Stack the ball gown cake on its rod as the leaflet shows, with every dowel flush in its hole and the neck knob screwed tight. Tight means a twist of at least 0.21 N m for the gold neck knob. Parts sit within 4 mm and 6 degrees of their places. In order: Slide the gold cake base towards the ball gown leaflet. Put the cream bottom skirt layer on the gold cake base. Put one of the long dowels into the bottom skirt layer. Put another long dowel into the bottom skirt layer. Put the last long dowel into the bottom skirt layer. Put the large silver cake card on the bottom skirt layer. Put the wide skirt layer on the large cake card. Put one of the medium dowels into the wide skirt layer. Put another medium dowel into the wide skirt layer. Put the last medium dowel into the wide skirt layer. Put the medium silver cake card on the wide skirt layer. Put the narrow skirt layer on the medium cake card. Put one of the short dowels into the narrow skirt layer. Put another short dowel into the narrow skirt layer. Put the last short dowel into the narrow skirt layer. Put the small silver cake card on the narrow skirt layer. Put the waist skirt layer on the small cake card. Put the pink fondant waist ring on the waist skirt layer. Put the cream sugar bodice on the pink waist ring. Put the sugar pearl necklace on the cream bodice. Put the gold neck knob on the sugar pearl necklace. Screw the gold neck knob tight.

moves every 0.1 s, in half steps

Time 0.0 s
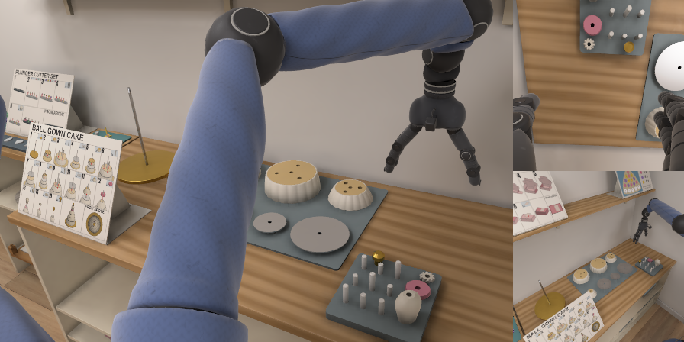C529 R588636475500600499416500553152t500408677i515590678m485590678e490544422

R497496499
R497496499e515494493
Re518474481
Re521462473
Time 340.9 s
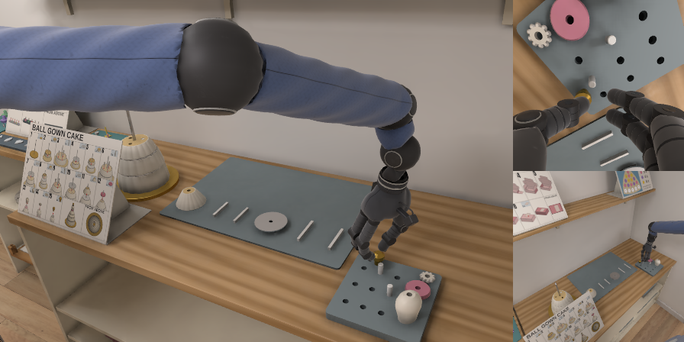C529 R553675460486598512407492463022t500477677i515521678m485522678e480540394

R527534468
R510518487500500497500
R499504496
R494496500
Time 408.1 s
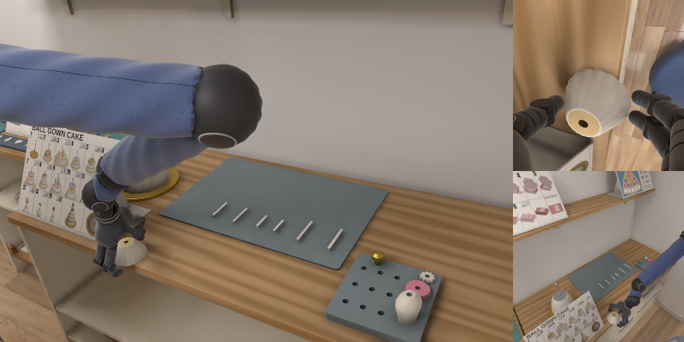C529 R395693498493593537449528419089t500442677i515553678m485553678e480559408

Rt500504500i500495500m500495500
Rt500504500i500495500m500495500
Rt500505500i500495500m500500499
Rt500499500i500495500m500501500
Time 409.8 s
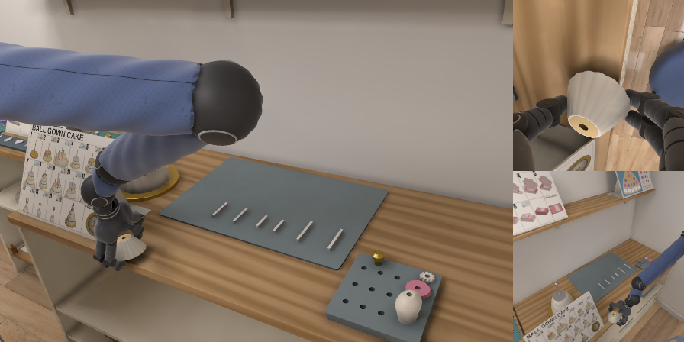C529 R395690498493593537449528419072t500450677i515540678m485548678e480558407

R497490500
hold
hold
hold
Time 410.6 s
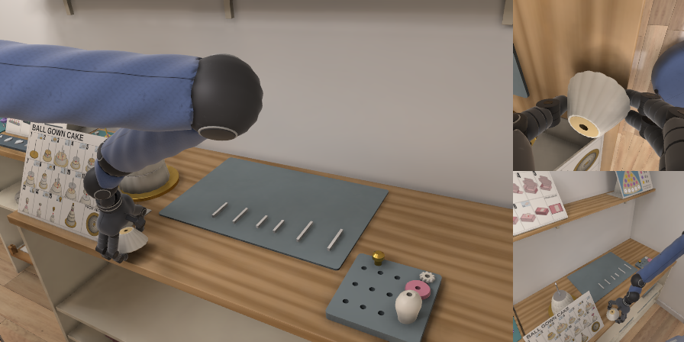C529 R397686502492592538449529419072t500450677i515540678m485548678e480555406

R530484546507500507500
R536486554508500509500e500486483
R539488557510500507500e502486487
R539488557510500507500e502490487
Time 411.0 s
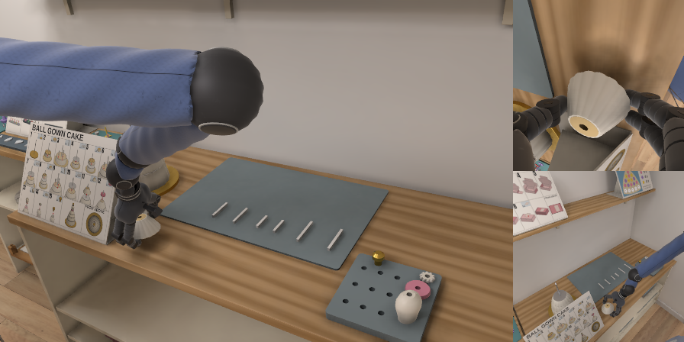C529 R405683514487589543447531421072t500450677i515540678m485548678e481553405

R535488550510500507500e499496484
R530490543508500506500e499498490
R524492533507500504500e499500493
R515492524506500503500e499500496
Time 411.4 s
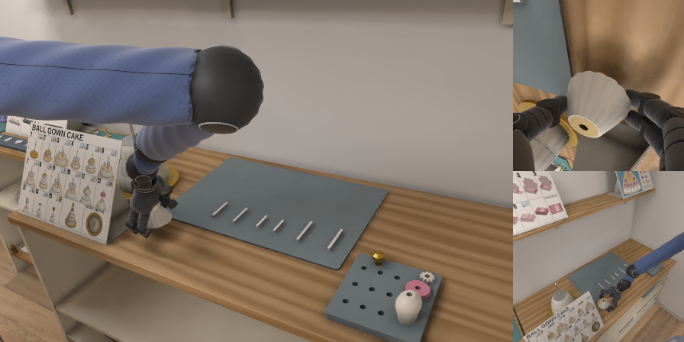C529 R411682523483586548446532422072t500450677i515540678m485548678e481552405

R507492513
hold
hold
hold
R500492503
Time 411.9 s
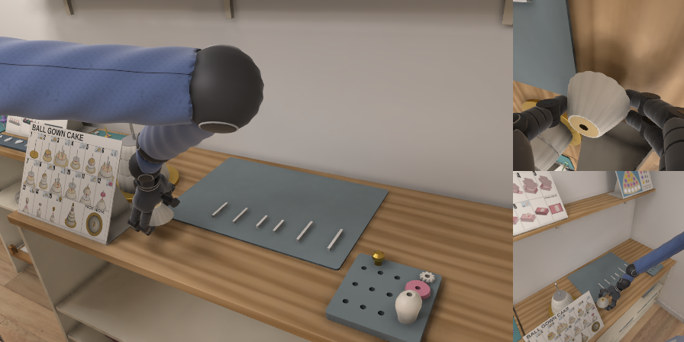C529 R412682524483586549446533423072t500450677i515540678m485548678e481552404

R503482509
R505472514
R507464518
R508452526500502500500
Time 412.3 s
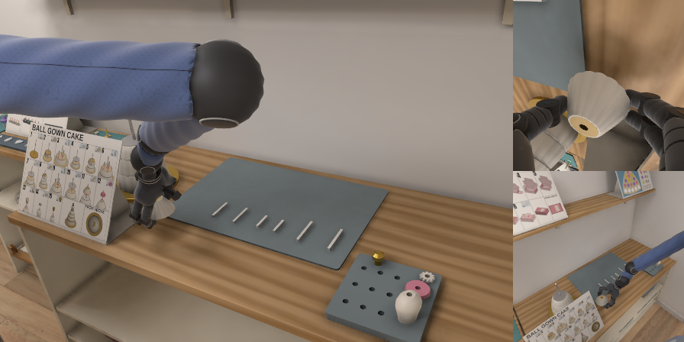C529 R414678526483586549446533423072t500450677i515540678m485548678e481550405

R511440534500506500500
R513426543500506500500e504466513
R512416547500508500500e503462520
R512408553500510500500e504456524
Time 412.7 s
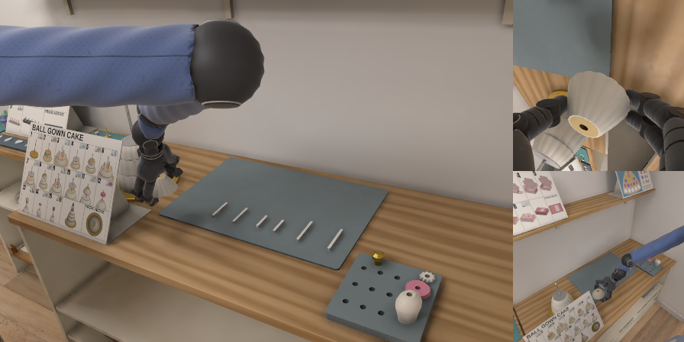C529 R417665534484585550443533425072t500450677i515540678m485548678e482543408

R510406554500510500500e504456527
R508402557500510500500e502458531
R502402559500510500500e501456541
R493404559500510500500e499454551
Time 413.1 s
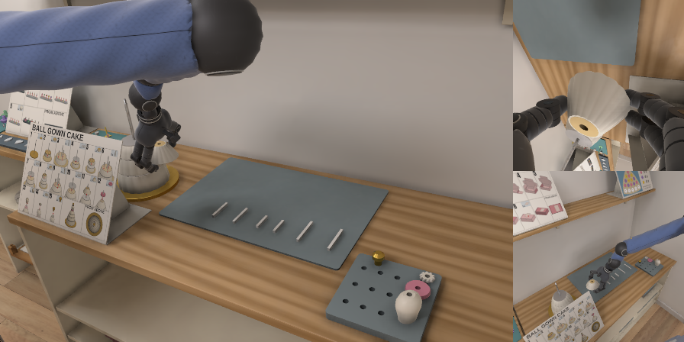C529 R419645546488585551437533430072t500450677i515540678m485548678e482533416

R485406562500510500500e496452557
R472408563500512500500
R464414563500512500500
R452418563501510499500
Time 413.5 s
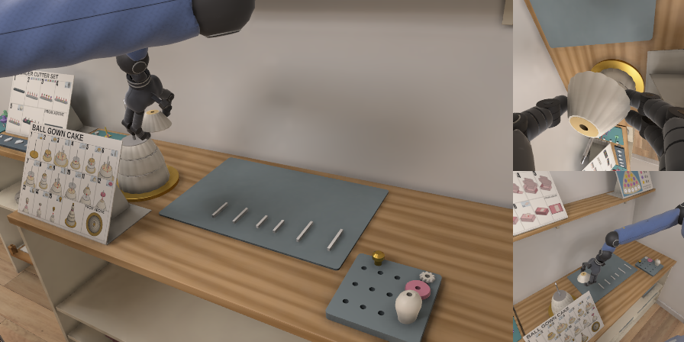C529 R415623561492585552430532436072t500450677i515540678m485548678e480523430

R444424563501510499500e480452589
R435432565500512500500e476450596
R430442568500512500500e469454603
R428460567500510500500e463466605
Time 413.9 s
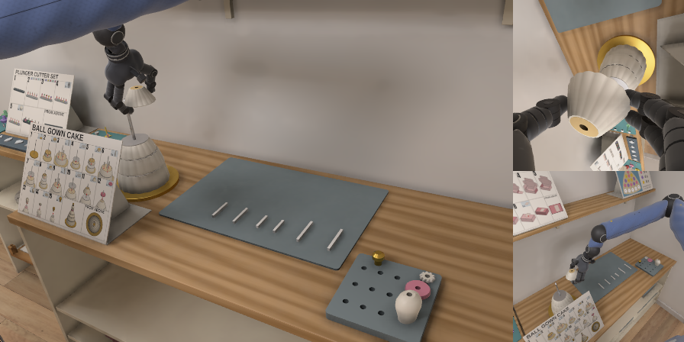C529 R402610575496585552425532442072t500450677i515540678m485548678e475512452

R431474567500510500500e462476601
R440492564501508499500
R451506559
R462510548500502500500
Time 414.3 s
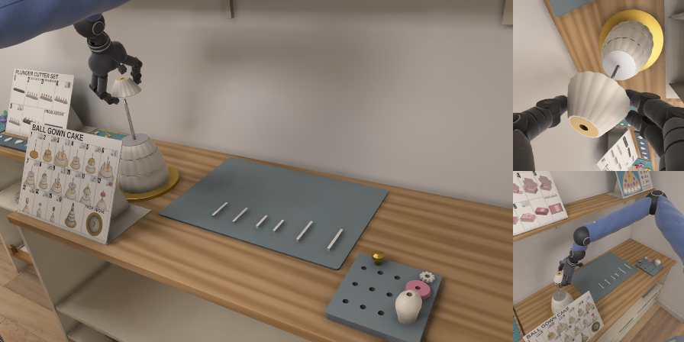C529 R390608589500585552422533446072t500450677i515540678m485548678e466509472

R474510539
R483508528
R488506520
R491502508
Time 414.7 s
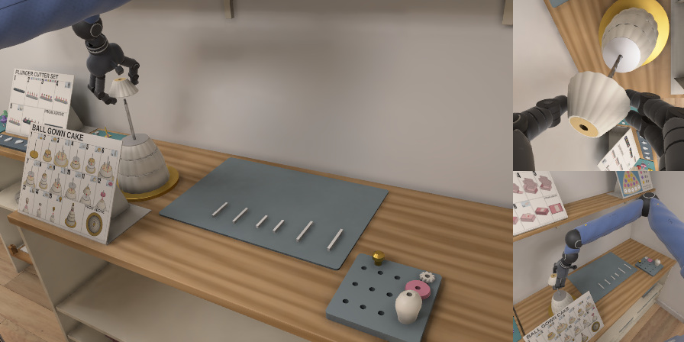C529 R387610596500585552422532447072t500450677i515540678m485548678e463510480

hold
hold
hold
R496510501503500500500e504510496
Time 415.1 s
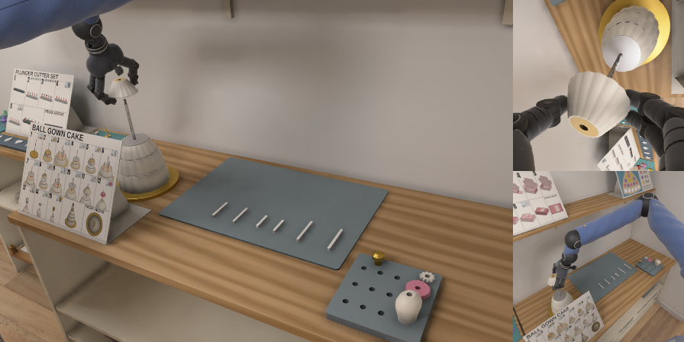C529 R386611597500585553422533447072t500450677i515540678m485548678e463511480

R494520503
R496518501
R497506500
R496502499
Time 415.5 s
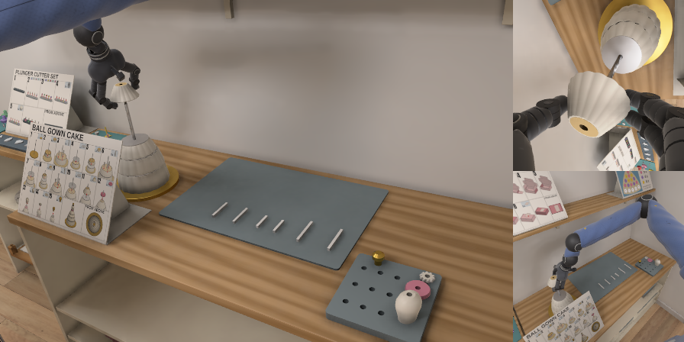C529 R386614597500585553422533447072t500450677i515540678m485548678e463513481

R496504499
R496506499
R496506499
hold
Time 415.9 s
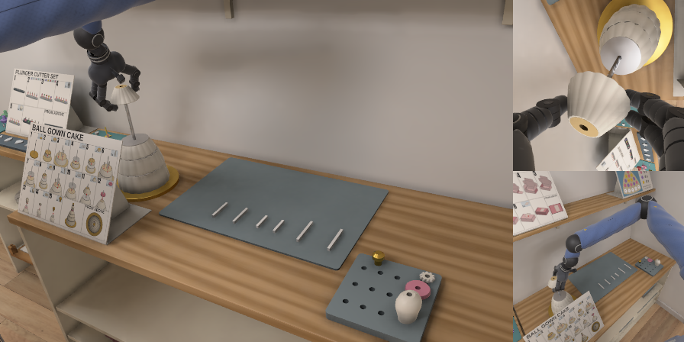C529 R386616597500585553422533447072t500450677i515540678m485548678e463514481

hold
hold
R497504497
R497512497
R497518500
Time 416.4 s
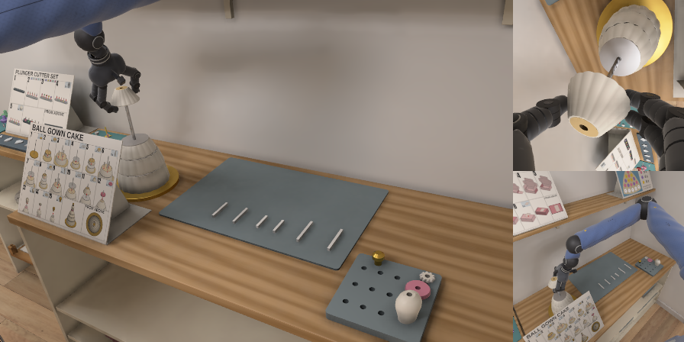C529 R386618597500585553422533447072t500450677i515540678m485548678e463515481

R497516500
R496508499
hold
hold
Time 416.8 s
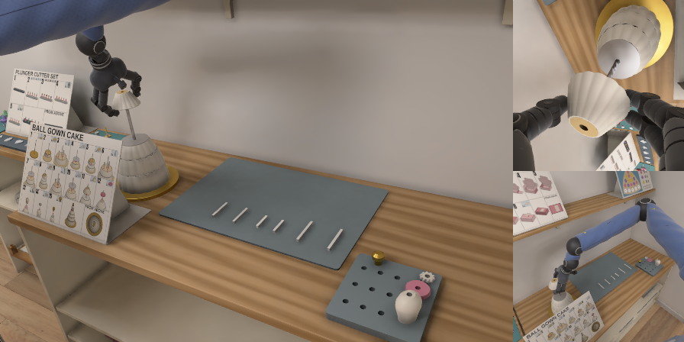C529 R386621597500585553422533447072t500450677i515540678m485548678e463517482

hold
R497508500
R497520500
R496532499e503522500
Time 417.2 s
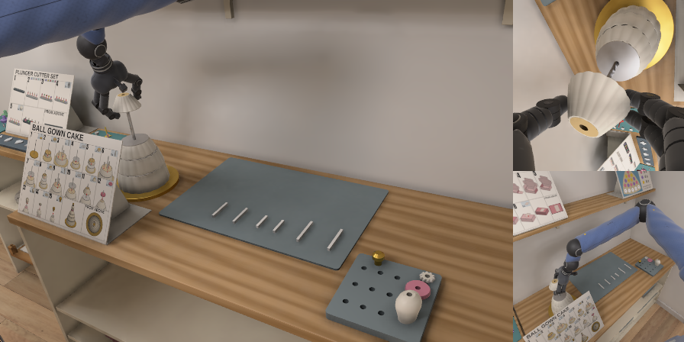C529 R386624597500585553422533447072t500450677i515540678m485548678e463519482

R496538499e504530499
R496542499e504534499
R499544499e504536499
R496544499e503538500
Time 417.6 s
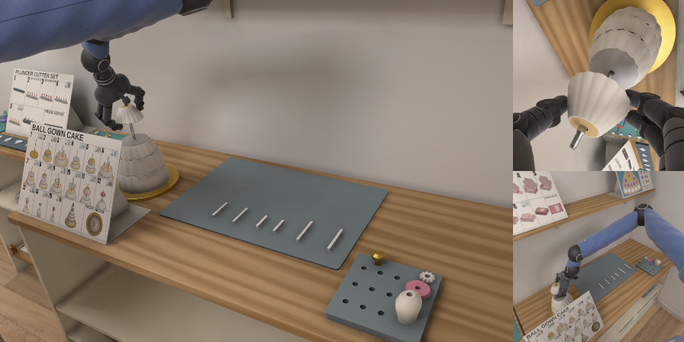C529 R386634597499585553422533447072t500450677i515540678m485548678e463525483

R496544499e503536500
R496540499e501530499
R496532499e501528496
R497530497e503528497
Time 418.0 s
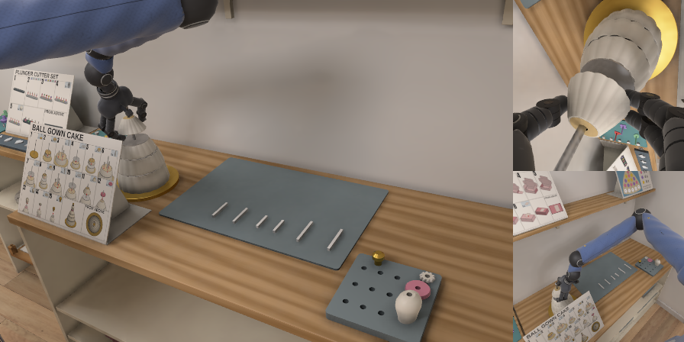C529 R386643597499585553422533447071t500450677i515539678m485548678e463531484

R497516500e501518496
R496508499e500510497
Re501508496
hold
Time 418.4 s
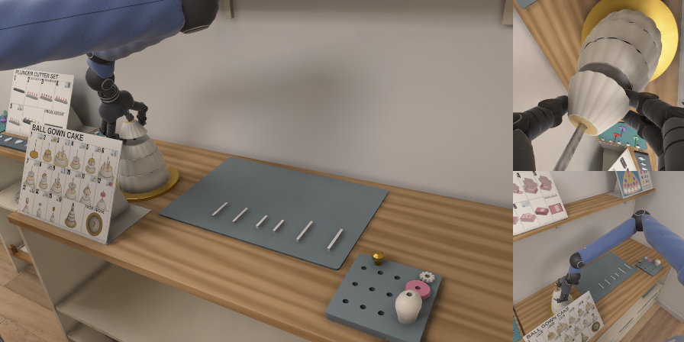C529 R386645597499585553422533447066t500453677i515538678m485545678e463533484

Rt500517497i500492499m500484498
Rt500512498i500493499m500488499
R497498500500500500500t500504500i500497500m500496500
Rt500499500i500500499m500501500
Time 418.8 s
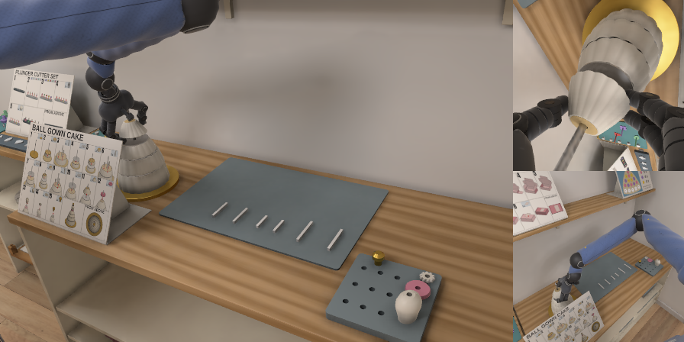C529 R386645597499584554422533447070t500451677i515540678m485547678e463533484

Rt500499500i500501500m500501500
Rt500498500i500503499m500502500
Rt500497500i500503500m500503500
Rt500497500i500509500m500503500
Ri500510500
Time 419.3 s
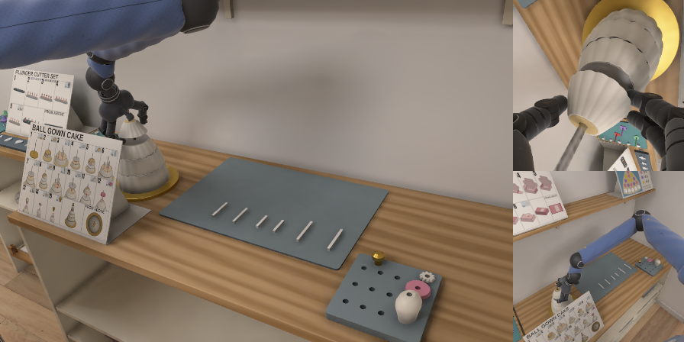C529 R386645597499584554422533447077t500447677i515543678m485551678e463533484

Rt500499500i500511500
Rt500502500i500510500m500499501
Ri500508500m500498500
Ri500502500m500498500
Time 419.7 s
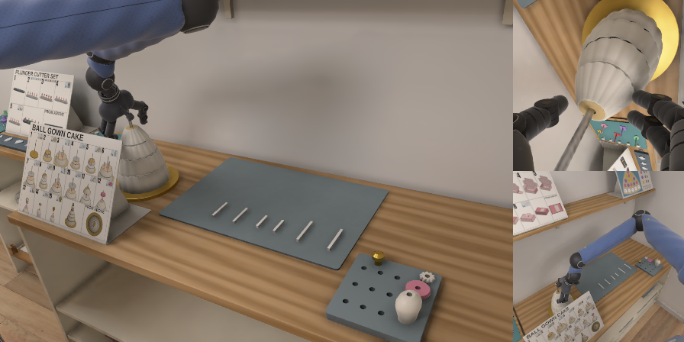C529 R386645597499584554422533447083t500448677i515555678m485551678e463533484

Ri500497500
Rt500495500i500501500m500505500
Rt500488500i500507500m500511500
hold
Rt500494500
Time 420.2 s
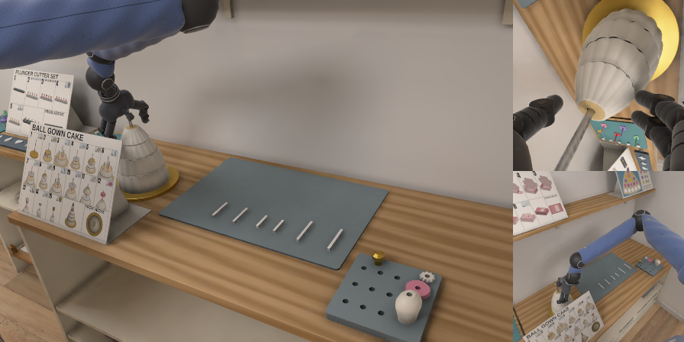C529 R386645597499584554422533447098t500439677i515560678m485559678e463533484

hold
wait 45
R496496499
R494486497
R494474497
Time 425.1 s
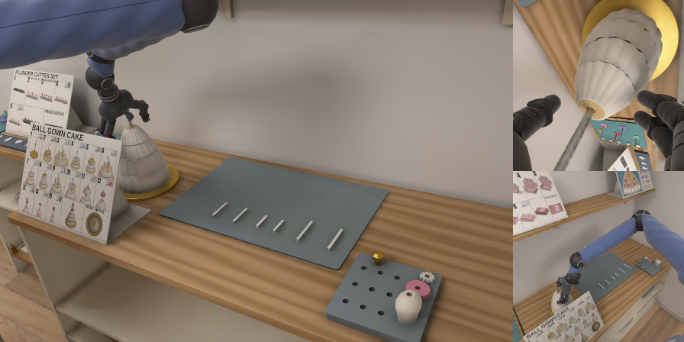C529 R386644597499584554422533447101t500437677i515561678m485561678e463533484

R497458497e503476494
R497446500e502464493
R499448501
R499458501
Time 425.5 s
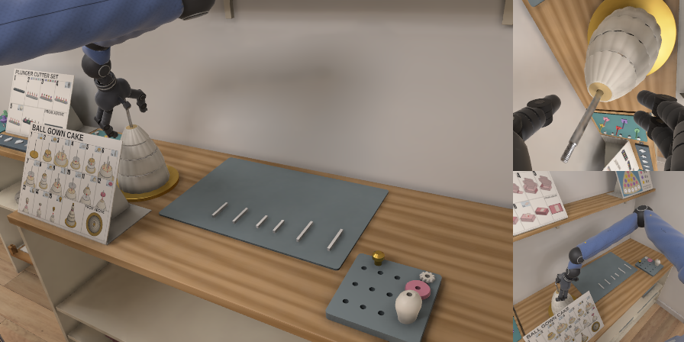C529 R386636597499584554422533447101t500437677i515561678m485561678e463526483

R499478501
hold
R497498500
hold
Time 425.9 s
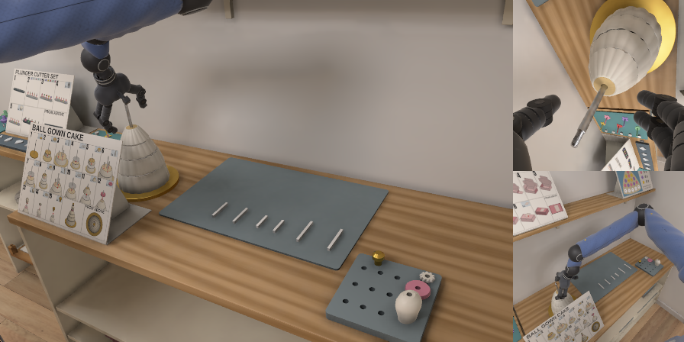C529 R386632597499584554422533447101t500437677i515561678m485561678e463524483

Rm500501500
Rt500495501i500505501m500505501
Rt500490502i500514502m500514502
Rt500481502i500521501m500521501
Rt500478499i500518500m500518500
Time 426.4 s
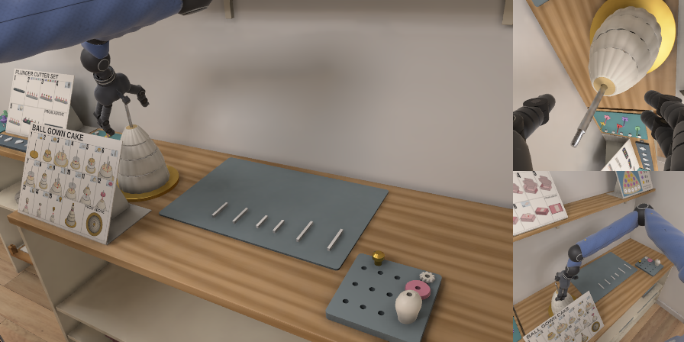C529 R386632597499584554422533447128t500425679i515576680m485576680e463524483

Ri500515498m500515498
Rt500491499m500508499
Rt500495499
Rt500498499i500501500
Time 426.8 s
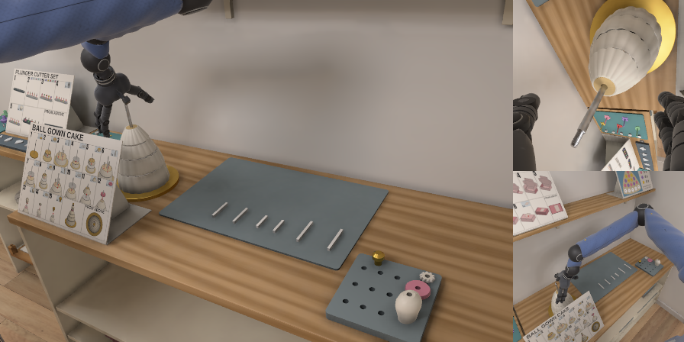C529 R386632597499584554422533447152t500408677i515590678m485591678e463524483

R499496496t500504499i500495500m500496500
R517488478t500512500i500487500m500488500
R539482457t500512500i500488500m500489500
R559482437497504500500t500510500i500489500m500490500e538488419
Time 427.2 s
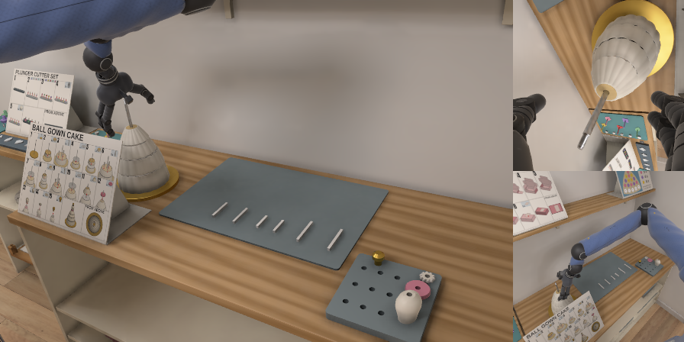C529 R390630592500584554422533447138t500419677i515579678m485580679e467524476

R572488428496508501500t500507500i500489500m500489500e537488414
R576494426494512500500t500506500i500489500m500490500e534494414
R578502428492516500500t500506500i500489500m500490500e528496420
R579506429490518501500t500507500i500489500m500490500
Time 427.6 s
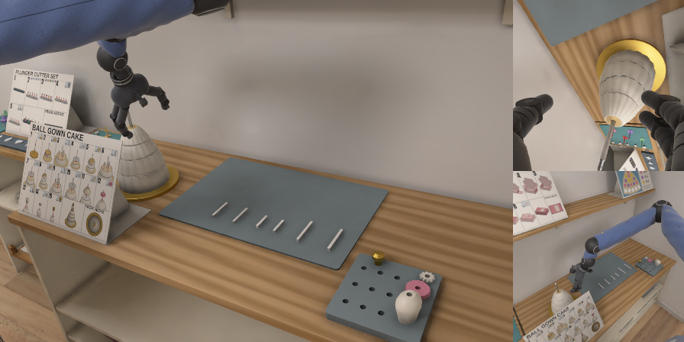C529 R407629577503586550417531453116t500428677i515565678m485567679e474521458

R580508431489516500500t500507500i500489500m500489500
R579510429492516500500t500508500i500489500m500489500e521504418
R579512429492516500500t500508500i500488500m500489500e518504418
R580512428492516500500t500509499i500488495m500489499e515506418
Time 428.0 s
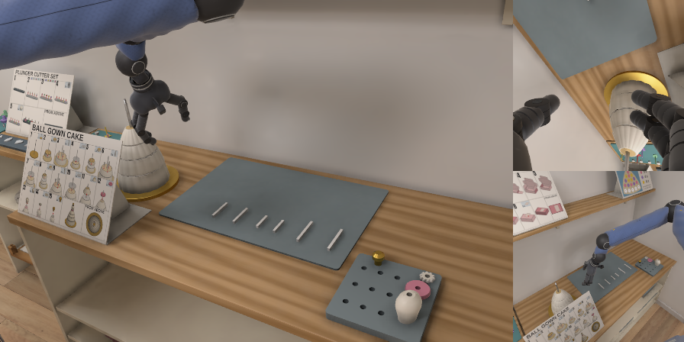C529 R425632561508589544412527461093t500437677i515552678m485554679e479522440

R582514429490516501500t500509500i500488490m500489494e513508421
R580516431490516501500t500509500i500494493m500488488e511510417
R580516431492516500500t500509500i500496493m500494493e508512420
R577518431493514501500t500511493m500497494e506514419
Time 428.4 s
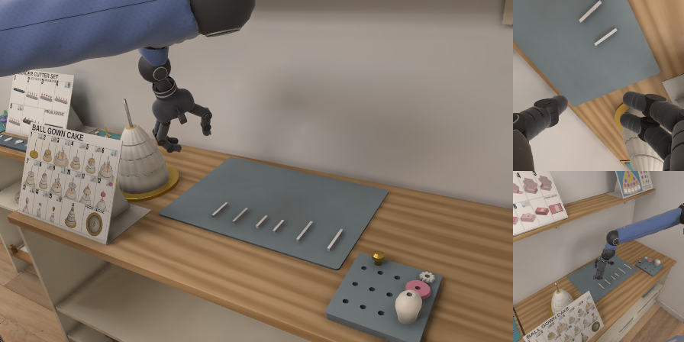C529 R444636546512592537408524470069t500448677i515540669m485539669e481523423

R580518431493514501500t500512488e503512425
R580520431491516503500t500508498i500496498m500495497
R580518431491516503500t500499501i500500499m500500499
R580520431493514501500t500501496i500501500
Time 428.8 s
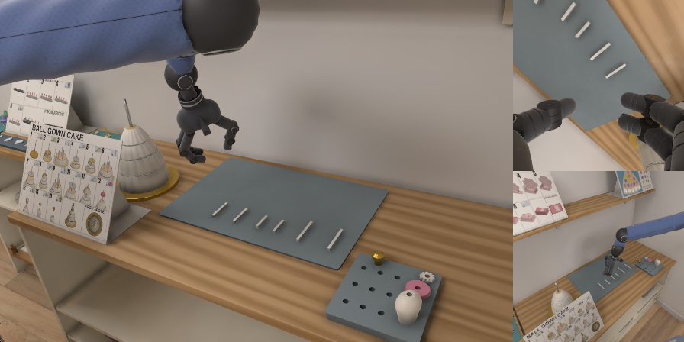C529 R459640533513594532405521478055t500459670i515537666m485537666e481526407

R580520431493514501500t500507496i500496499m500496499e495512438
R580518431491516503500t500500497i500501500m500501500e494508439
R582518432493516501500t500499498e494510448
R580522431493514501500i500503501e492510449
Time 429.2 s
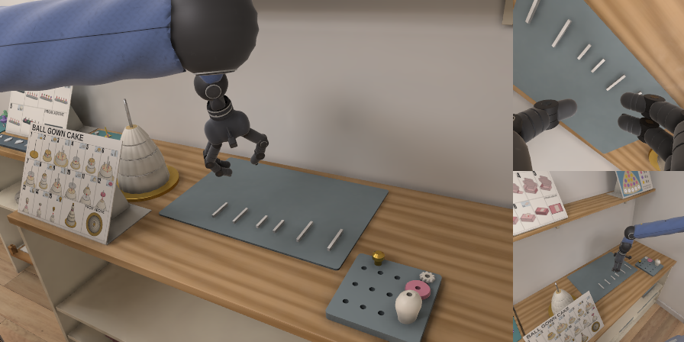C529 R480646516514596525402517489054t500461666i515537665m485537666e480528393

R580522431493514504500
R580520431493516504500
R582520429494516503500
R580520431494514503500
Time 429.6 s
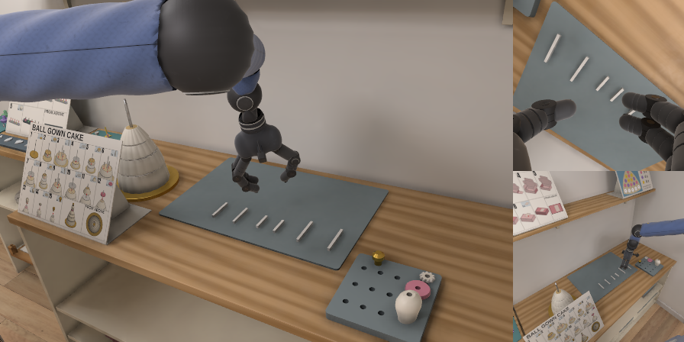C529 R498651501513597519401513499055t500461665i515538666m485538666e479531383

R580520431493514504500e495506480
R579522432493516504500e496500484
R580520433494516503500
R580522431494516503500
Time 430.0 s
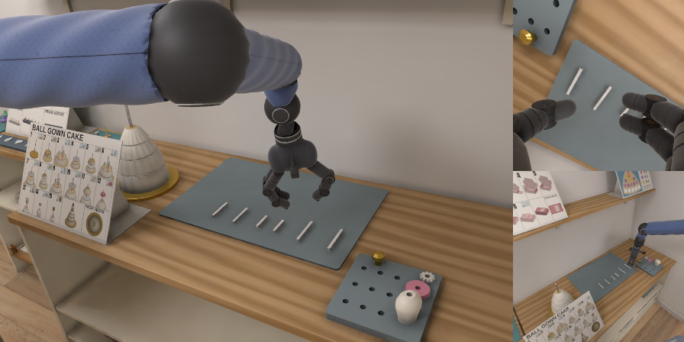C529 R516657486511599513401510509055t500461665i515538666m485538666e477532378

R579524429493514504500
R580524431493514504500
R580524431494516503500
R580524431494518503500e504504518
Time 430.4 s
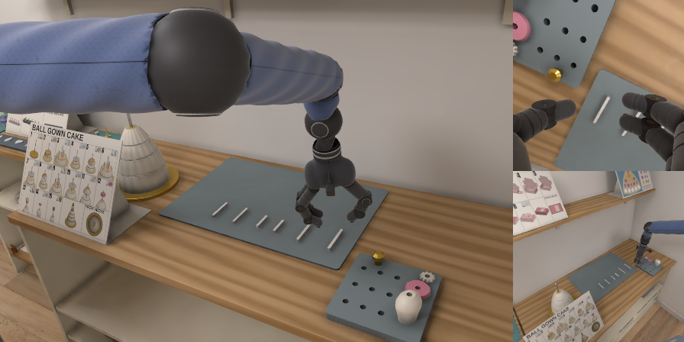C529 R534663471508599508402506520055t500461665i515538666m485538666e477534377

R580524431494516506500
R580526433494516506500
R579530432494518506500
R579530432494518506500
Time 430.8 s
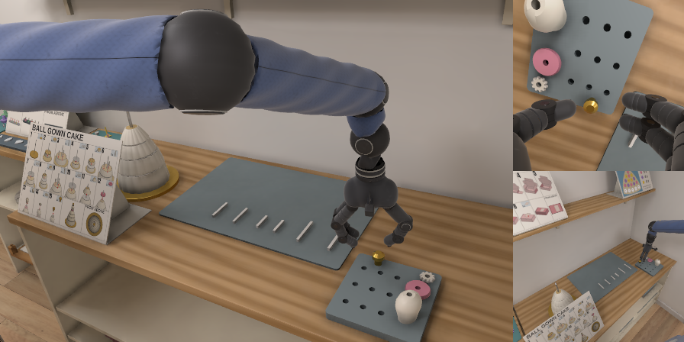C529 R552670456503600503405502532055t500461665i515538666m485538666e479536383

R576532435494518506500e513524574
R573540438496514504500
R565544443
R543542458
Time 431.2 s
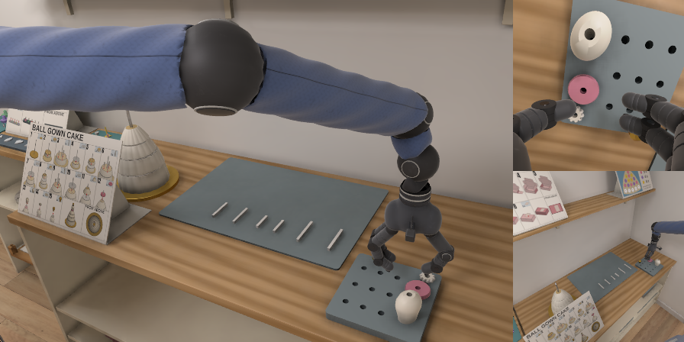C529 R567677444498600501409498541055t500461665i515538666m485538666e481542396

R522534476
R507518490
hold
R494496500
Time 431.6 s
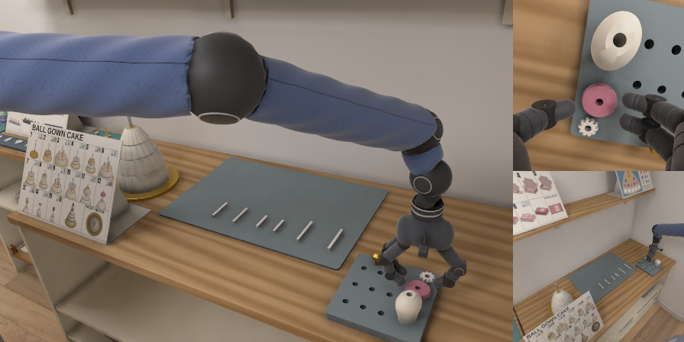C529 R572684439499600501409499541055t500461665i515538666m485538666e481546400

R494496500499502499500
hold
hold
R497514500
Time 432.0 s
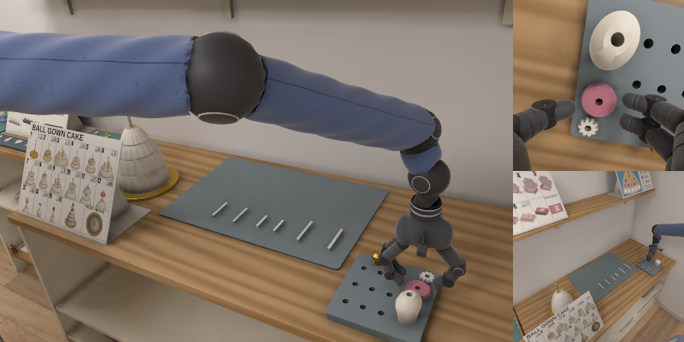C529 R572684439499600500409499542055t500461665i515538666m485538666e481546400

R496530501
R496530501
R497520497
R496508499
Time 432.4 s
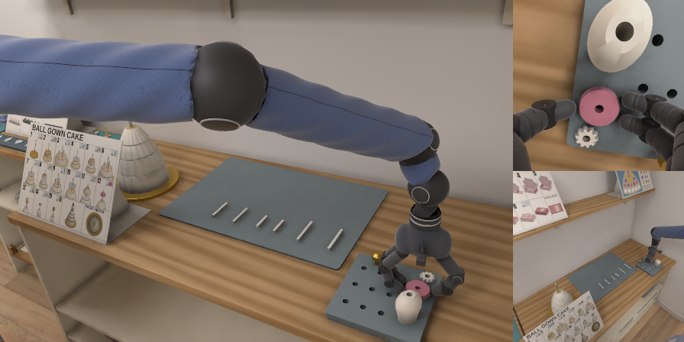C529 R572691440499600500409499542055t500461664i515538666m485538666e481550403

Rt500499500
hold
hold
Rt500502498i500496494m500496494
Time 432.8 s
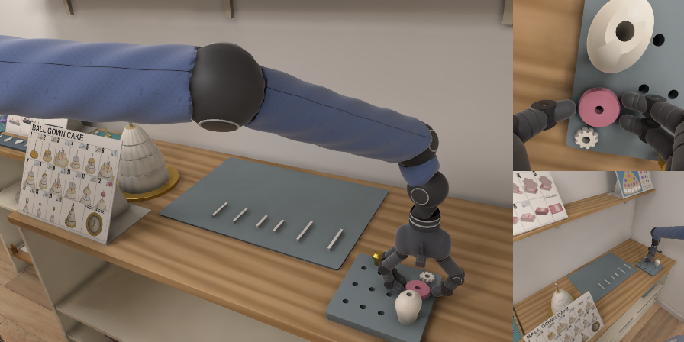C529 R572691440500600500409500542055t500461664i515538666m485538666e481550403

Rt500505494i500495494m500495494
Ri500496496m500495496
Ri500496499m500496499
Ri500495500m500495500
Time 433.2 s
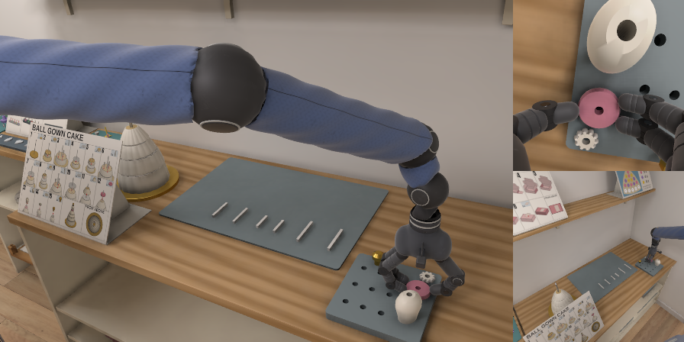C529 R572691440499600500409500542044t500465658i515532660m485532660e481550403

Rt500501501i500495500m500495500
Rt500500502i500495500m500495500
Ri500499499m500499499
Rt500503500i500498499m500499499
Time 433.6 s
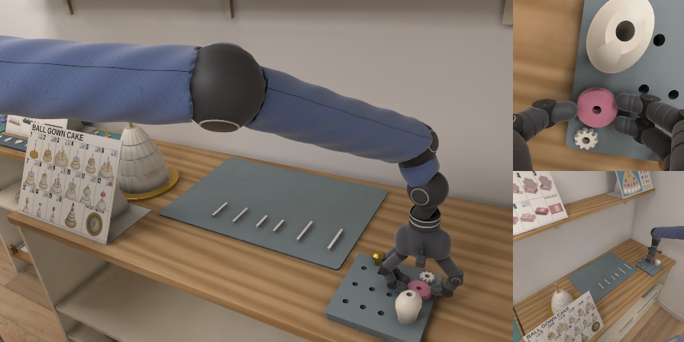C529 R572691440500600500409500542043t500464660i515529661m485529661e481550403

Rt500504499m500499499
Rt500504498i500497499m500497499
R494490500
R494480500t500504498
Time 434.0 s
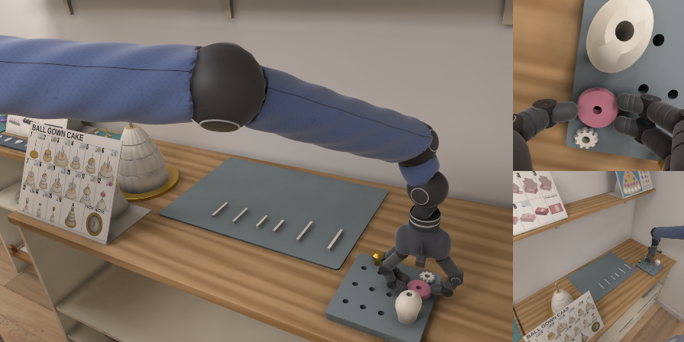C529 R572690440500600500409500542043t500464659i515530661m485530660e481550403

R496468499
R496458499
R497454497
R496460499
